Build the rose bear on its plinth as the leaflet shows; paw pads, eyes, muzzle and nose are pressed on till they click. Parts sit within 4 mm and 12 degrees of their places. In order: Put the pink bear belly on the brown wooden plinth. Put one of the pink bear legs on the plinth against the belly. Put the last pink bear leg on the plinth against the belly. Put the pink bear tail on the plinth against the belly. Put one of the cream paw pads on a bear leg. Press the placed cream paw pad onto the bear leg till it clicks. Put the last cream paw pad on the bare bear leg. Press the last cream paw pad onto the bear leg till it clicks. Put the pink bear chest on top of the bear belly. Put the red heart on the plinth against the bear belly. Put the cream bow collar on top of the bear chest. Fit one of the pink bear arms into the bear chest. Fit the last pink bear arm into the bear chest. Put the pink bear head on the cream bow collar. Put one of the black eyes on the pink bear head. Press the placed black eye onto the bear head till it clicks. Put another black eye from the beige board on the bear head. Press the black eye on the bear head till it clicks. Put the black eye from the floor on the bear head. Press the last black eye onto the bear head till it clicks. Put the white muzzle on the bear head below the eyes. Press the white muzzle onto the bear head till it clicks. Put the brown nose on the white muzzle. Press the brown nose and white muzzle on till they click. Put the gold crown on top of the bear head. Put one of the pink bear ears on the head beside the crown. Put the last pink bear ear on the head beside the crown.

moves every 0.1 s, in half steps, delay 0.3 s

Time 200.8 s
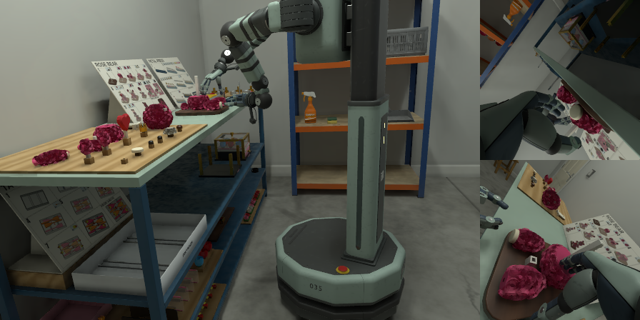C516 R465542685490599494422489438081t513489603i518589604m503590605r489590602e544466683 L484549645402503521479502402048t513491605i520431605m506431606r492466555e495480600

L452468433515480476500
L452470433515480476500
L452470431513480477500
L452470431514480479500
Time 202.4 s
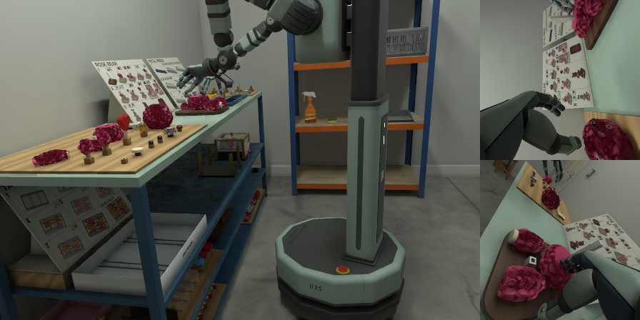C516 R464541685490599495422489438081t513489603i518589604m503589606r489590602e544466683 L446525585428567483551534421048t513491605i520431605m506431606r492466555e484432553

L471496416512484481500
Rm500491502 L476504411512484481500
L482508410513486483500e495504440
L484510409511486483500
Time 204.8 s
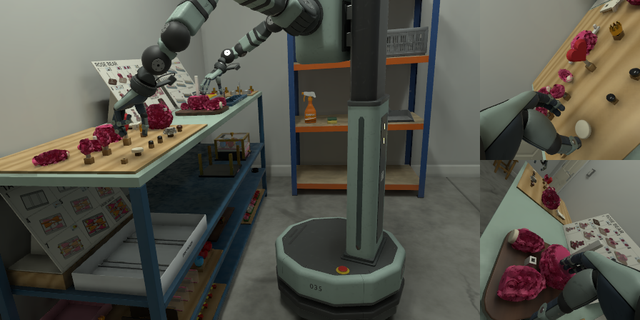C516 R464542685490599495422489438081t513489603i518589604m503589606r489590602e544466683 L427544481499600500598501479048t513491605i520431605m506431606r492466555e491450503

hold
hold
hold
hold
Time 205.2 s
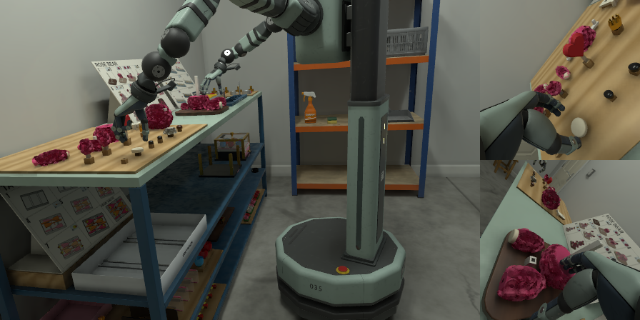C516 R464542685490599495422489438081t513489603i518589604m503590605r489590602e544466683 L427547480500600500598500480048t513491605i520431605m506431606r492466555e491453502

hold
L503498503
L503498505
Rm500493503
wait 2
Rm501493502 L502506502t500498500i500502500m500503500
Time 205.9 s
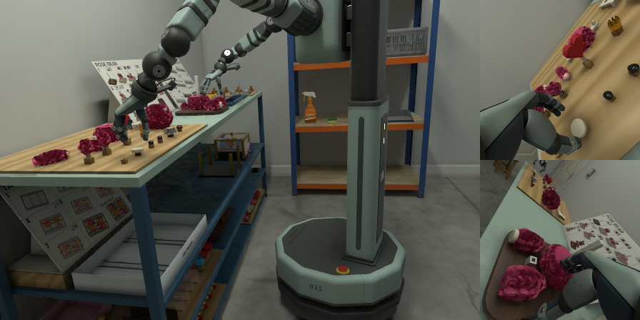C516 R464542685491599495422489438081t513489603i518589604m503590605r489590602e544467683 L427547481500600500598500480048t513491605i520431605m506431606r492466555e491452503

L502514502t500496500i500505500m500505500
L502520500
L502522500t500499500i500501500m500501500
L502520502t500493499i500503500m500504499
L502516502t500499500i500501500m500500499
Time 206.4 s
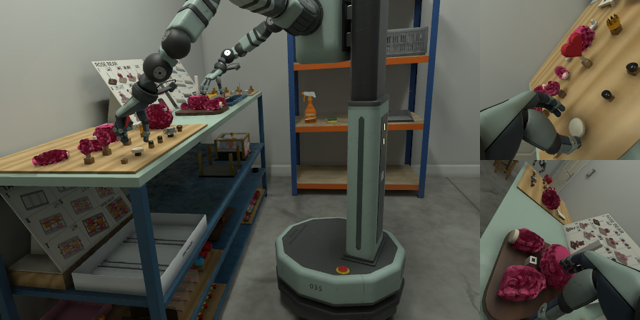C516 R464542685490599495422489438081t513489603i518589604m503590605r489590602e544467683 L427548481500600500598500480044t513490605i520432605m506433606r492466555e491453502

L500512502t500498500i500502500m500502500
Rm500494502 L502508500t500501500i500499500m500499500
hold
Lm500499500
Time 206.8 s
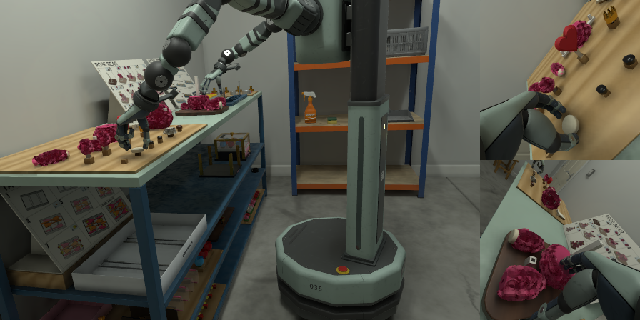C516 R464542685490599495422489438081t513489603i518589604m504589605r489590602e544466683 L427553481500600500598500480036t513485604i520436605m506437605r492466555e490457501

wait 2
L500500502t500496500i500504500m500503500
L501500504t500495500i500505500m500505500
Lt500495500i500505500
L500498502t500495500i500505500m500505500
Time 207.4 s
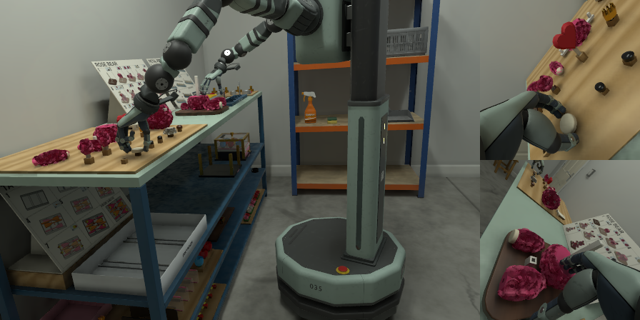C516 R464542685490599495422489438081t513489603i518589604m503590605r489590602e544467683 L428554481500600500598500480038t513486605i520435605m506436605r492466555e491458501

Lt500501500i500505500m500505500
Li500505500m500505500
Lt500493498i500503499m500502499
Lt501480495i499506498m499505498r500500498
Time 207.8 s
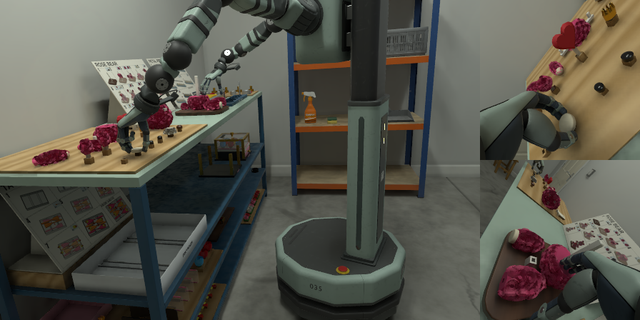C516 R464542685490599495422489438081t513489603i518589604m503590605r489590602e544467683 L428554481500600500598500480029t513482605i520440605m506441605r492466555e490458501

Lt503470490i499510496m499509495
Lt503471490i498513496m499512495r500500497
Li498514496m500513495
Rm501494502 L500492502r500500498
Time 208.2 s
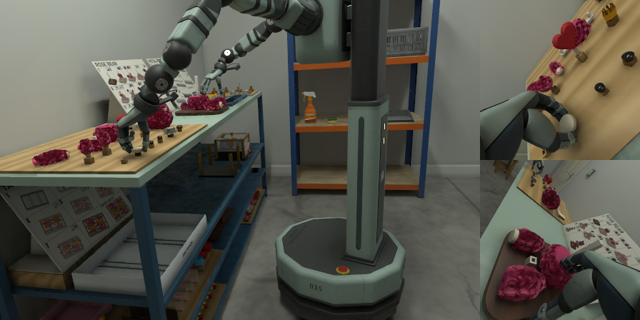C516 R464542685490599495422489438081t513489603i518589604m503590605r489590602e544467683 L427554481500600500598500480026t513481604i520442605m505443605r492466555e490458501

L500484502r500500498
L502476502r500500498
L502466502
L503446503r500500498
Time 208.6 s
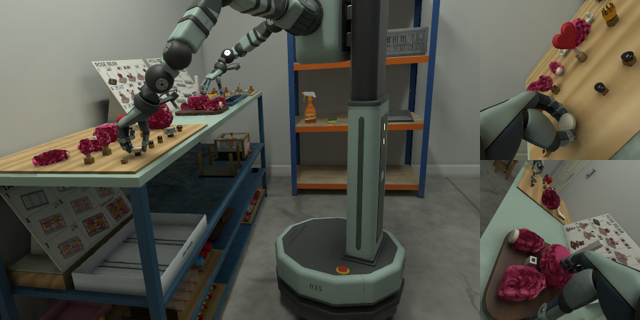C516 R464542685490599495422489438081t513489603i518589604m503590605r489590602e544467683 L428554481500600500598500480024t513480604i520442605m505443605r492466552e490457501

L503432505
L504430518498504502500
L508436535497506507500r500499498e510440526
L511454559494508511500
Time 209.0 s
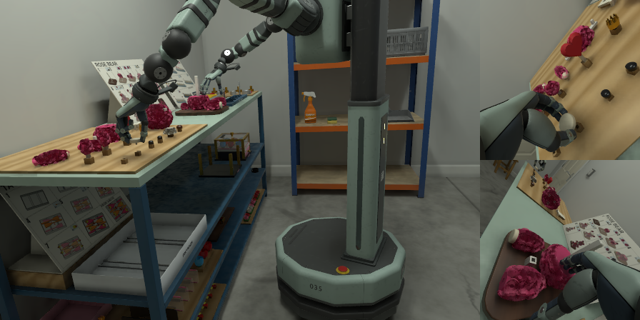C516 R464542685490599495422489438081t513489603i518589604m504590605r489590602e544467683 L428546481500600500598500480024t513479604i520442605m505443605r492466550e491451503

L514472581491512514500
L516482591489514515500
L518486592489516517500i498515495r500499500
L520490592489516517500
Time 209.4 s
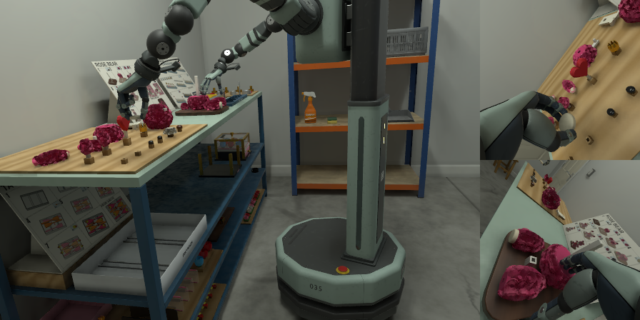C516 R464542685490599495422489438081t513489603i518589604m503590605r489590602e544466683 L429533489494600497597505476024t513479604i520442605m505443605r492465548e492438510

Rm500493502 L521490594489516517500
L521490594489516517500
L521488594491514516500
L521488596492514518500
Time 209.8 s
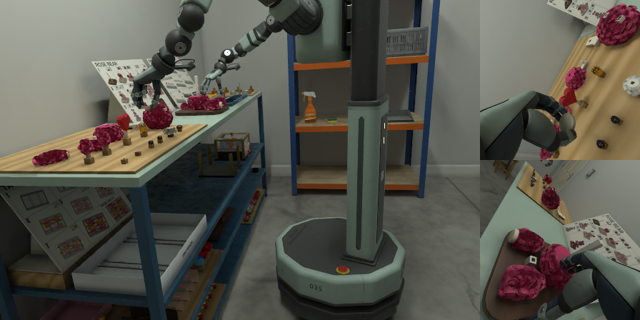C516 R464542685490599495422489438081t513489603i518589604m504590605r489590602e544466683 L432530508481598490592514464024t513479604i519442605m505443605r492464547e492429521

L521486596490516519500
L521486596489516517500
L521488596489516517500
L519488594489516517500
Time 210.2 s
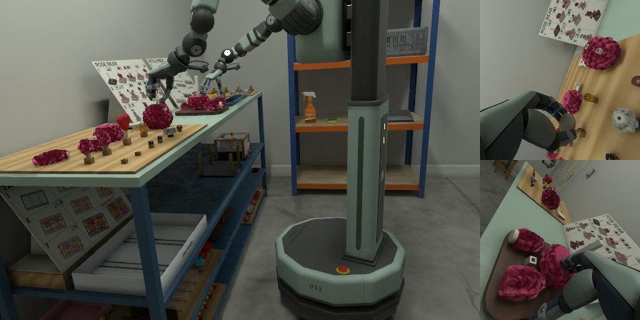C516 R464542685490599495422489438081t513489603i518589604m504590605r489590602e544466683 L436527529466593485585523452024t513479604i519442605m505443605r492464547e492424530

Rm500493501 L518486590490514519500
L520486592490514519500
L520488592489516517500
L524494589490516519500
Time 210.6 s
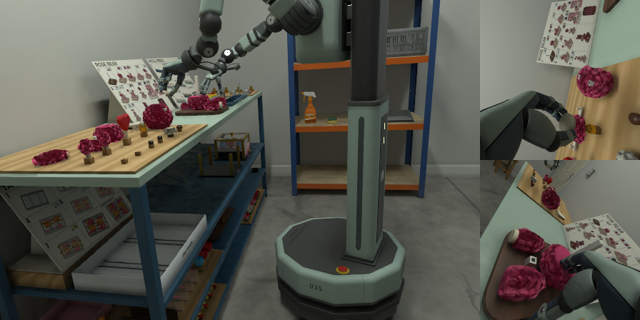C516 R464542685490599495422489438081t513489603i518589604m503590605r489590602e544466683 L440524550453586483575529440024t513479604i519442605m505443605r492464547e492422540

L528500582490516519500
Rm500493503 L532510573487516517500e498516546
L535518566487516517500e469530472
L537518566490516519500
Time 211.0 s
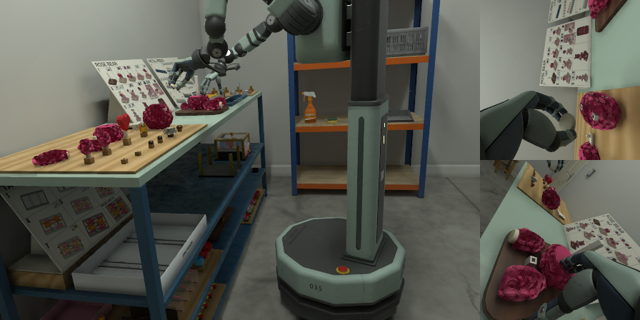C516 R464542685491599495422489438081t513489603i518589604m503590604r489590602e544466683 L443521570439577482563534430024t513479604i519442605m505443605r492464547e492422556

L539520565489518523500
L546526568487520523500
L556528580485522524500
L556528580485520524500
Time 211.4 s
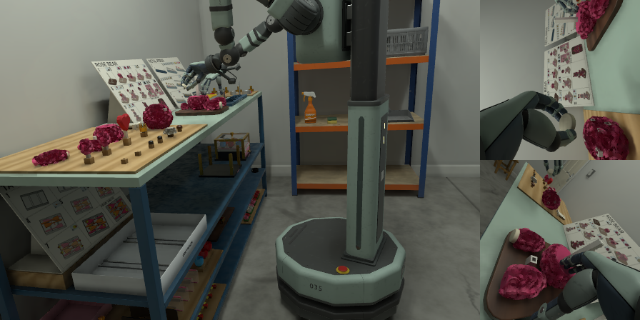C516 R465542685490599494422489438081t513489603i518589604m503591605r489590602e544466683 L451524586427566484549534420024t513479604i519442605m505443605r492464547e485430552

L551532573485520524500
L548534569487522523500
L548532569487522523500
L548530569487520523500
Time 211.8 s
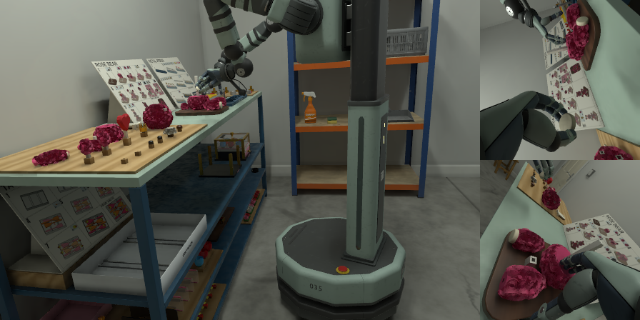C516 R464542685490599495422489438081t513489603i518589604m503590605r489590602e544466683 L461530602414550490529532410024t513479604i519442605m505443605r492464547e479446565

L548528571487520523500
Rm500492502 L548528571485520524500
L546530572485520524500
L546530572486520521500
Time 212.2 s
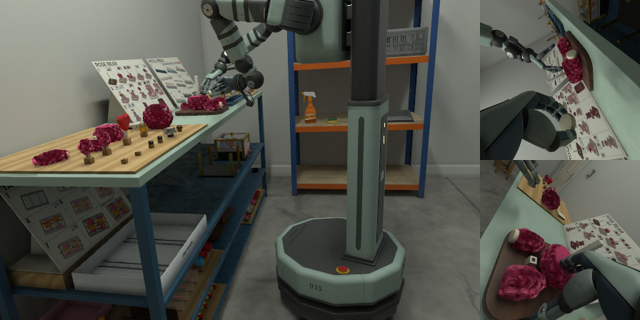C516 R464542685490599495422489438081t513489603i518589604m503590605r489590602e544466683 L471536618405533499509525404024t513479604i519442605m505443605r492464547e482459582

L547528574486522521500
L545526574486520521500
Rm500491502 L541526575488518519500
L533526577489514517500
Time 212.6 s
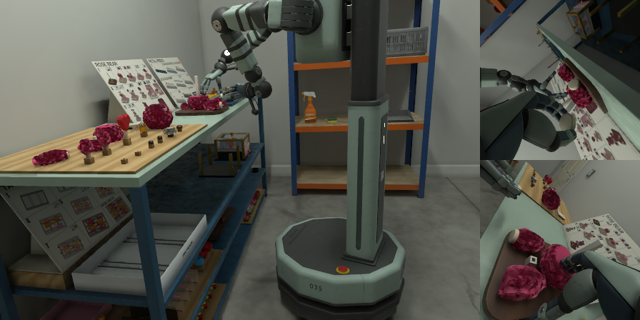C516 R464542685490599495422489438081t513489603i518589604m503590605r489590602e544466683 L482542635402516511491514401024t513479604i519442605m505443605r492464547e489470595

L524526581492510512500
L513524585497506505500
Rm500491503 L503522587498504500500
L495518579
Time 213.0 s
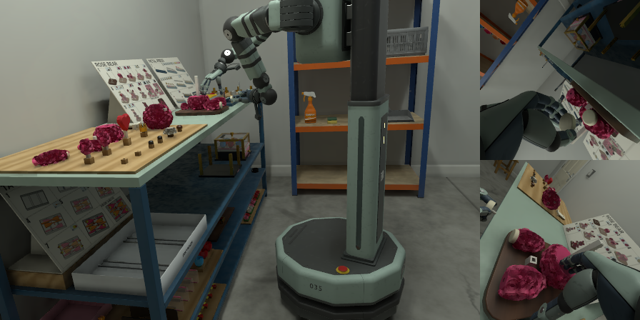C516 R465542685490599495422489438081t513489603i518589604m503590605r489590602e544466683 L490548653403502524476502403024t513479604i519442605m505443605r492464547e499477604

L486512558
L479508535e506514501
Rm500490502 L477502515e493508495
Rm500489502 L477498505
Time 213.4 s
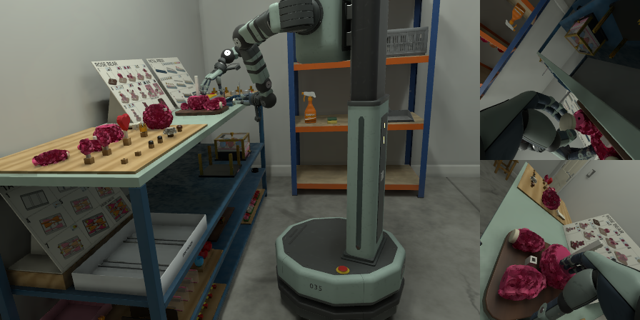C516 R465542685490599494422489438081t513489603i518589604m503591605r489590602e544466683 L492552672404500526474499404024t513479604i519442605m505443605r492464547e507484609

L482498502
L488498501
hold
hold
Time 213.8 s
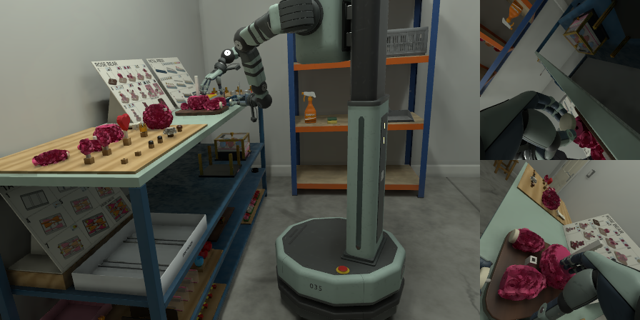C516 R464542685490599494422489438081t513489603i518589604m503590605r489590602e544466683 L487553677404500527473499404024t513479604i519442605m505443605r492464547e507485609

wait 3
L497502497
hold
Rm500490502
L500500498
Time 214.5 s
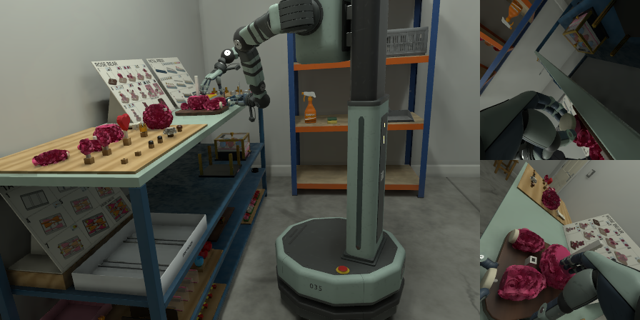C516 R464542685490599494422489438081t513489603i518589604m503590605r489590602e544466683 L486553677404500527473499404024t513479604i519442605m505443605r492464547e507485609

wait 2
Rm500490501 L498498498500498502500t502473490
L496498499501498504500
L493498497501500504500
Rm501489502 L493500497
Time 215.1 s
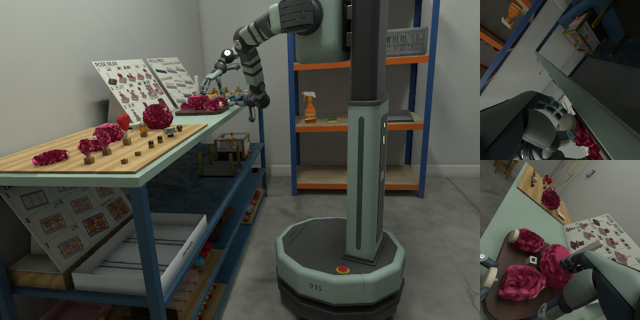C516 R464542685490599494422489438081t513489603i518589604m503590605r489590602e544466683 L485553677404500527473499404024t513479604i519442605m505443605r492464547e507485609

L494500499
L494500501
L492500502
Rm500489503 L492500500
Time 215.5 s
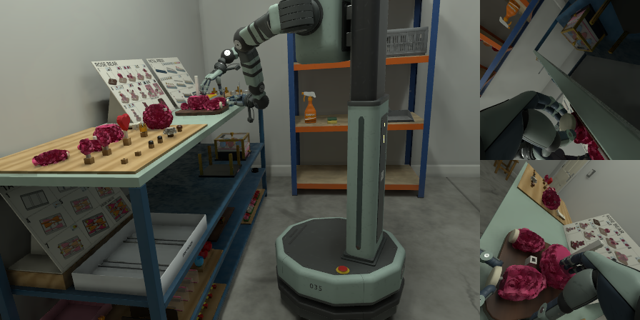C516 R464542685490599494422489438081t513489603i518589604m503590604r489590602e544466683 L484553677404498526474499403024t512479604i519443605m505443605r492464547e507486609

L494500499
hold
hold
L496500501
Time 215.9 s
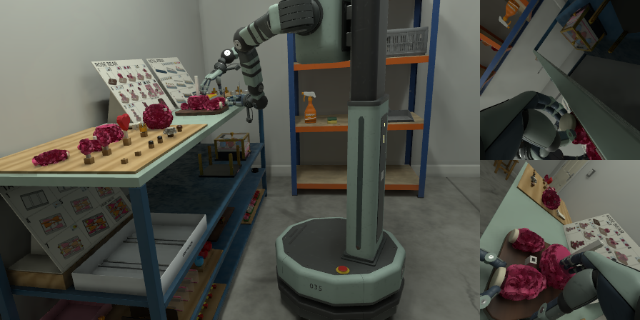C516 R464542685490599495422489438081t513489603i518589604m504590605r489590602e544466683 L482553677404498526474499403024t512479604i519443605m505443605r492464547e507486609

L494500501
L494500499
L492500500
L490500500
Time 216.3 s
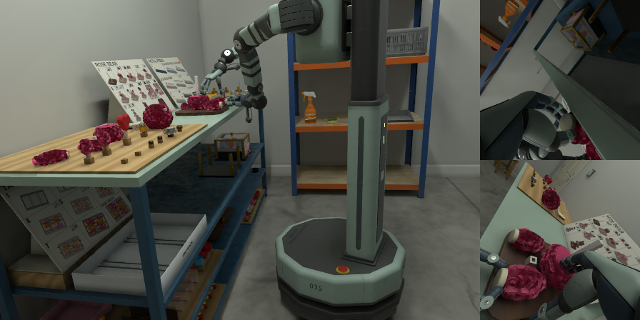C516 R464542685490599495422489438081t513489603i518589604m503590605r489590602e544466683 L482553677404498526474499403024t512479604i519443605m505443605r492464547e507486609

Rm501488503 L488500501
hold
L485498499
Rm501487502
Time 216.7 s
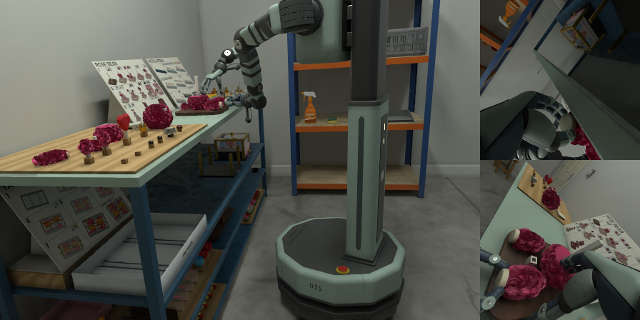C516 R465542685490599495422489438081t513489603i518589604m503591605r489590602e544466683 L482553678404498527473499404024t512480604i519443605m505444604r492464547e507486609

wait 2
Rm501487502 L489500498
L491500498
Rm501487502 L496500499
L498500498
L499500496
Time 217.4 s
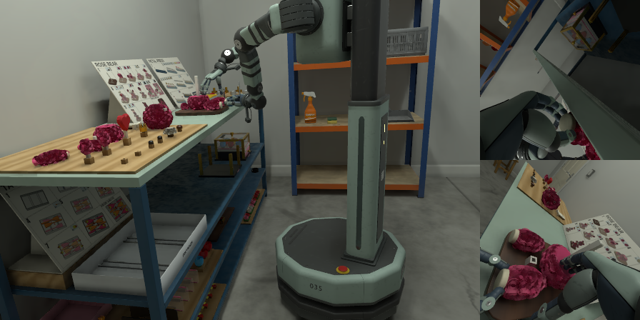C516 R465542685490599495422489438081t513489603i518589604m503590605r489590602e544467683 L481553678404498527473499404024t512480604i519443605m505444604r492464547e507486609

L501500496
hold
hold
L505500497
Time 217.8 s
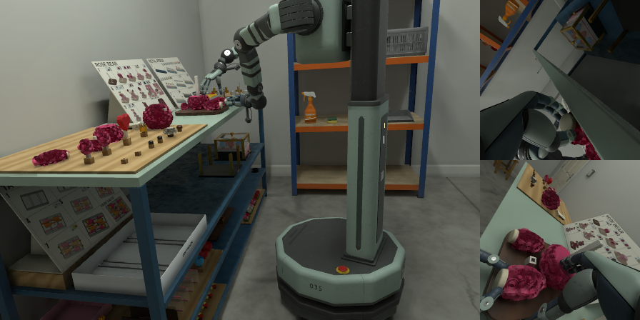C516 R464542685490599494422489438081t513489603i518589604m504589605r489590602e544466683 L482553677404498526474499404024t512480604i519443605m505444604r492464547e507486609

L511500495
L515498495
Rm500489502 L515498495
L514498497
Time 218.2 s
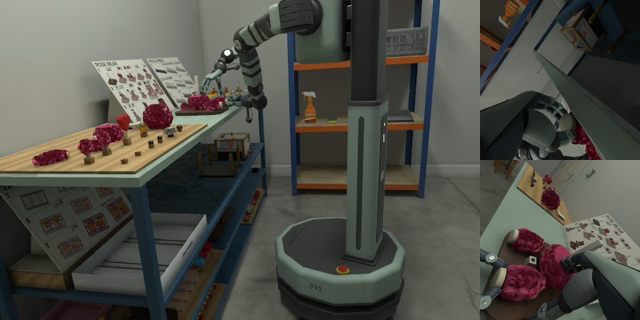C516 R464542685490599494422489438081t513489603i518589604m504589605r489590602e544466683 L483553677403498526474499403024t512480604i519443605m505443605r492464547e507486609

L510500498
L500500500
L492500502
L486500501
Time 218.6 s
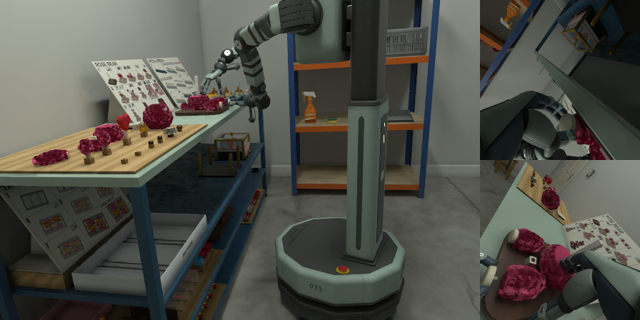C516 R464542685490599494422489438081t513489603i518589604m503589605r489590602e544466683 L486553676404498526474499403024t512480604i519443605m505443605r492464547e507486609

L486500501
L488498503
L492500502
Rm501489502 L492500502
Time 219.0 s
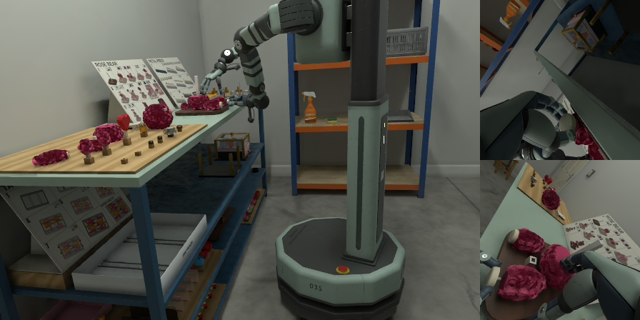C516 R464542685490599494422489438081t513489603i518589604m503589605r489590602e544466683 L484553677404498526474499403024t512480604i519443605m505443605r492464547e507486609

L494500499
Rm501490502 L496500499
hold
Rm500490502
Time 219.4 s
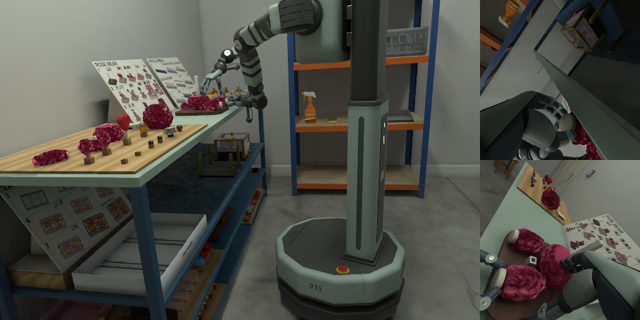C516 R464542685490599494422489438081t513489603i518589604m503589605r489590602e544466683 L482553677404498526474499403024t512480604i519443605m505443605r492464547e507486609

hold
Lt503479494i499511497m500509497
Lt501493498i500504499m500503499
Lt500501500i500499500m500499500
hold
Li499499500m500499500
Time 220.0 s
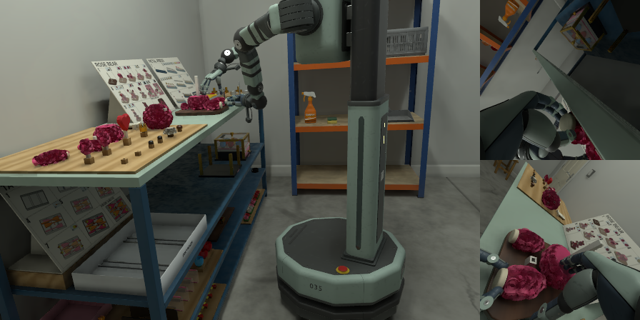C516 R464542685490599494422489438081t513489603i518589604m503590605r489590602e544466683 L482553677404498526474499403024t512480604i519443605m505443605r492464547e507486609

Lt500500499m500499500
Lt500502500i500497500m500497500
Lt500503500i500497500
Lt500502500
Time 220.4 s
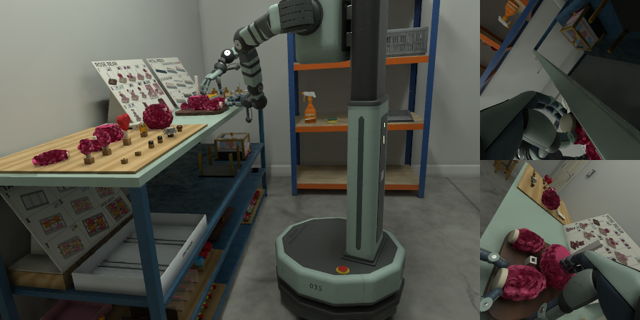C516 R464542685490599494422489438081t513489603i518589604m503590605r489590602e544466683 L482553677404498526474499403028t512482604i520441605m505442605r492464547e507486609

L505500497r500501503
L511500495i500501500r500502505
L511500495t500499500r500502506
L509500496r500501505
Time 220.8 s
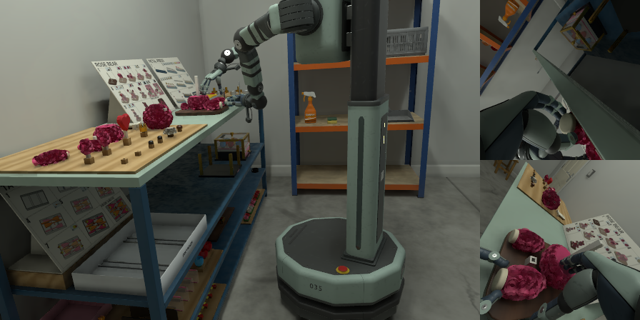C516 R464542685490599494422489438081t513489603i518589604m503590605r489590602e544466683 L482553677404498526474499403033t512484604i519438605m505439605r492464547e507486609

L508500498
Lr500500502
hold
hold
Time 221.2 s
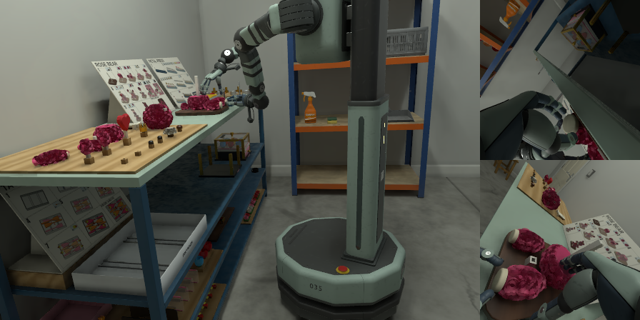C516 R464542685490599494422489438081t513489603i518589604m503590605r489590602e544466683 L484553677404498526474499403032t512484604i519439605m505439605r492466553e507486609

Lt500498500i501503500m500503500
Lt500496500i501504500m500505500
Li500504500
Lt500496500i500504500m500504500
Li500504500m500505500
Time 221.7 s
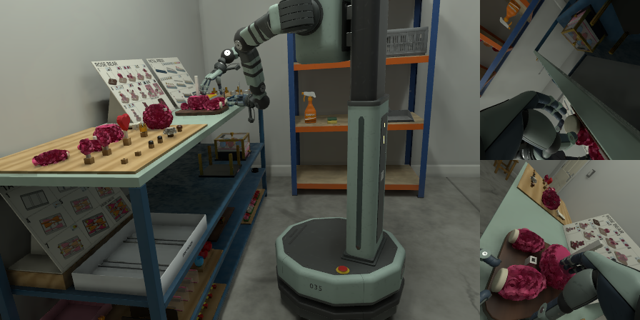C516 R464542685490599494422489438081t513489603i518589604m503590605r489590602e544466683 L485553677404498526474499403030t512483604i520440605m505440605r492466555e507486609

Lt500497500i500504500
Lt500497500i500505500m500505500
Lt500497500i500505500m500505500
Lt500497500i500505500
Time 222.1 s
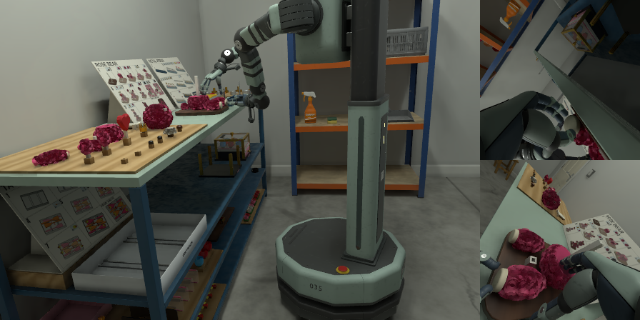C516 R464542685490599494422489438081t513489603i518589604m503590605r489590602e544466683 L485553677404498526474499403021t512479604i520445605m505446605r492466555e507486609

Lt500497500i500505500m500505500
Lt500496500i500505500m501505500
Li500505500m500505500
Lt500496500i500505500m500505500
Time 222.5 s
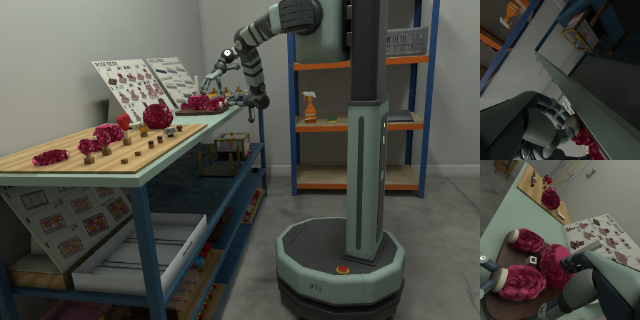C516 R464542685490599494422489438081t513489603i518589604m503590605r489590602e544466683 L485553677404498526474499403012t512475604i520451605m505451605r492466555e507486609

Lt500496500i500504500
Lt500496501
Lt500496501
Lt500495500
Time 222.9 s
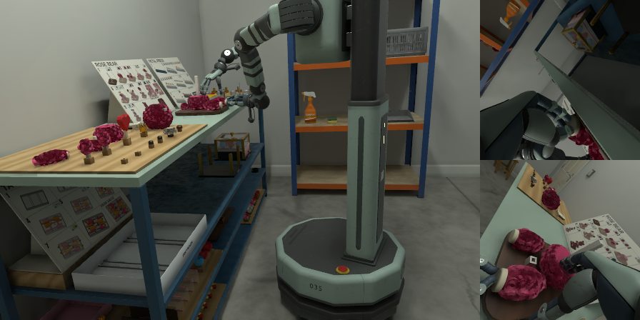C516 R464542685490599494422489438081t513489603i518589604m503590605r489590602e544466683 L485553677404498526474499403002t513471604i520456606m505457605r492466555e507486609

hold
Lt501491497i499504498m500504498
Lt502484494i497508497m499507496r500500498
L496500499t503475487i496512494m499512493
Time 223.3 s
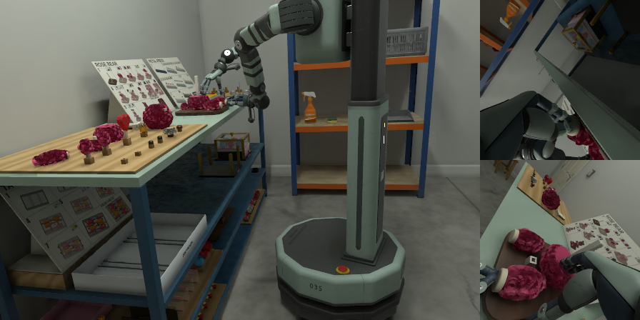C516 R464542685490599494422489438081t513489603i518589604m503590605r489590602e544466683 L485553677404498526474499403000t513467605i520458606m505458605r492466555e507486609

L491500498t503474486i496513494m499512492r500500497
L489500498
L490500500t504479488r500500498
L488498501t504479488r500500498
L484498500r500500498
